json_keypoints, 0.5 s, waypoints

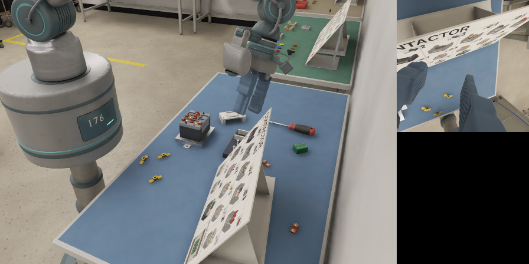R 597 99 321, -10 -39 -92, -24 -88 40, 49. Base. Camera 884 -535 732, -45 69 -57, 84 54 -2
{"arm": {"points": [609.3, 146.3, 430.3, 605.5, 130.0, 306.6, 588.9, 68.9, 334.5]}, "base": [0.0, 0.0, 0.000]}

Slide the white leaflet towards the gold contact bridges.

{"arm": {"points": [682.5, 88.1, 424.7, 664.0, 72.9, 302.0, 614.0, 35.8, 334.2]}, "base": [0.3, -0.2, 0.000]}
